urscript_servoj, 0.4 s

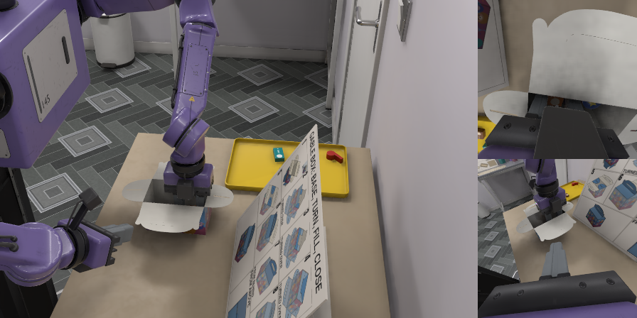R joints 26 116 110 143 12 -27 56, 310 -223 141, 37 79 -50, 91 -42 0, 0. L joints 102 4 55 99 -65 -64 17, 389 -37 31, 0 0 -100, -100 0 0, 34. Torso joints 771. Base. Camera 601 -916 837, -10 80 -59, 99 12 0
servoj([0.4484, 2.0214, 1.9173, 2.4984, 0.2154, -0.4752, 0.9781]) # right
rq_move(255) # right
servoj([1.7743, 0.0614, 0.9634, 1.7308, -1.1274, -1.1213, 0.2967]) # left
rq_move(162) # left
set_torso([0.771])
set_base([0.000, 0.000, 0.0000])

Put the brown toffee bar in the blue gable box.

rq_move(254) # right
servoj([1.8715, 0.0935, 1.0098, 1.7854, -1.0260, -1.1760, 0.2930]) # left
